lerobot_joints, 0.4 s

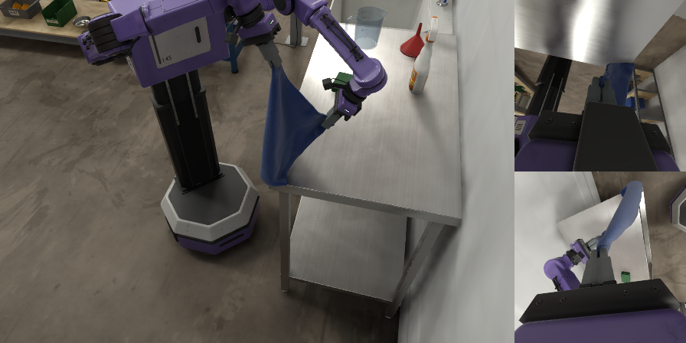R joints 123 1 90 68 -43 -95 -25, 513 136 1309, 33 29 -90, -75 -50 -43, 3. L joints 120 9 -6 54 54 -107 68, 580 276 1073, -30 -39 -87, 77 -64 3, 6. Torso joints 837. Camera 1306 -314 1951, -58 27 -77, 48 88 -5
{"right_j1.pos": 123.0, "right_j2.pos": 0.9, "right_j3.pos": 90.1, "right_j4.pos": 68.0, "right_j5.pos": -43.0, "right_j6.pos": -95.3, "right_j7.pos": -25.2, "right_grip.pos": 3, "left_j1.pos": 119.9, "left_j2.pos": 9.1, "left_j3.pos": -6.3, "left_j4.pos": 54.5, "left_j5.pos": 54.1, "left_j6.pos": -106.8, "left_j7.pos": 67.6, "left_grip.pos": 7, "t1.pos": 836.9}

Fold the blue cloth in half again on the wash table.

{"right_j1.pos": 120.2, "right_j2.pos": 8.3, "right_j3.pos": 87.3, "right_j4.pos": 77.0, "right_j5.pos": -50.2, "right_j6.pos": -74.6, "right_j7.pos": -8.0, "right_grip.pos": 0, "left_j1.pos": 120.8, "left_j2.pos": 7.4, "left_j3.pos": -13.4, "left_j4.pos": 44.4, "left_j5.pos": 47.4, "left_j6.pos": -98.2, "left_j7.pos": 66.9, "left_grip.pos": 0, "t1.pos": 836.7}
